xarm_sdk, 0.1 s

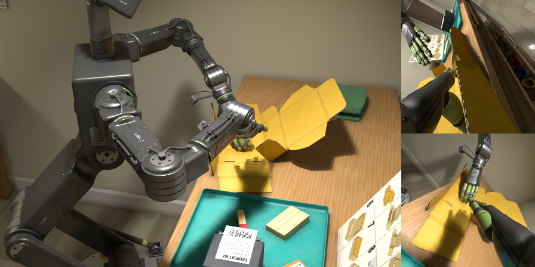R 403 -223 929, 22 -3 -98, 28 96 3, 28, tips 55 104 75, 27 141 100, 4 154 102, -18 145 97, -40 124 84. L 440 22 841, 45 -5 -89, 11 99 0, 96, tips 15 36 106, 21 -129 107, 4 -130 108, -13 -130 105, -30 -124 85. Base. Camera 67 -1422 1732, 14 85 -50, 98 -17 -2
right.set_servo_cartesian([403.3, -222.8, 928.7, 178.2, 12.5, 163.5])
right.set_gripper_position(252)
right.move_thumb(55.3, 104.0, 74.5)
right.move_index(26.7, 141.2, 100.0)
right.move_middle(4.1, 153.8, 101.9)
right.move_ring(-17.9, 144.9, 97.5)
right.move_little(-39.9, 123.8, 84.5)
left.set_servo_cartesian([439.5, 21.6, 840.9, -179.8, 27.1, 173.8])
left.set_gripper_position(850)
left.move_thumb(14.9, 36.1, 105.8)
left.move_index(21.1, -129.5, 107.1)
left.move_middle(4.1, -129.9, 108.1)
left.move_ring(-12.8, -130.2, 105.0)
left.move_little(-30.3, -124.1, 84.6)
base.move(0.0, 0.0, 0.0)

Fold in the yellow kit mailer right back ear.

right.set_servo_cartesian([388.0, -208.0, 940.1, 179.6, 16.0, 167.4])
right.set_gripper_position(257)
right.move_thumb(55.0, 103.7, 74.6)
right.move_index(26.7, 144.4, 96.2)
right.move_middle(4.1, 153.7, 101.9)
right.move_ring(-17.7, 144.6, 97.6)
right.move_little(-40.0, 124.8, 83.6)
left.set_servo_cartesian([441.3, 24.7, 834.5, -182.3, 26.9, 173.1])
left.move_thumb(15.1, 36.0, 105.9)
left.move_index(23.4, -118.3, 114.1)
left.move_middle(4.5, -130.0, 108.4)
left.move_ring(-12.7, -130.4, 104.9)
left.move_little(-30.3, -125.0, 83.3)
